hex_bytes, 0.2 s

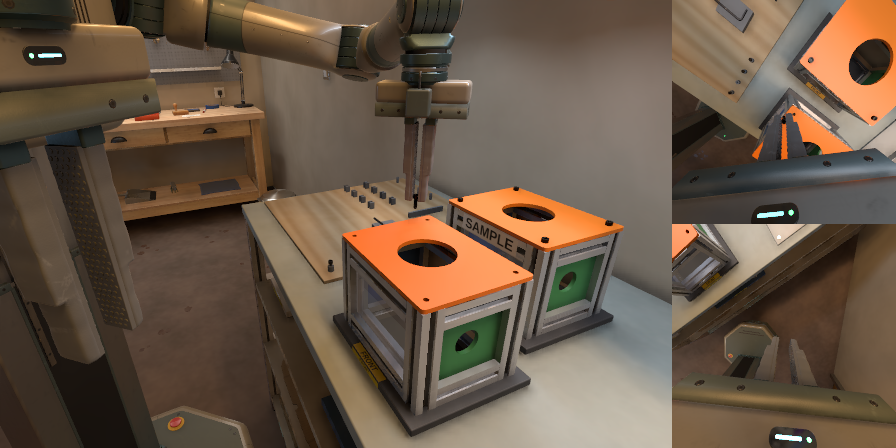R -151 149 193, 0 100 0, -32 0 -95, 20. L 121 207 578, -1 100 1, 93 1 -36, 9. Base. Camera 422, -1 41 91, 100 3 0

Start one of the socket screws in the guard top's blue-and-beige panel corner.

801804801800800800D8679689582A80A7F6793FFF800800800
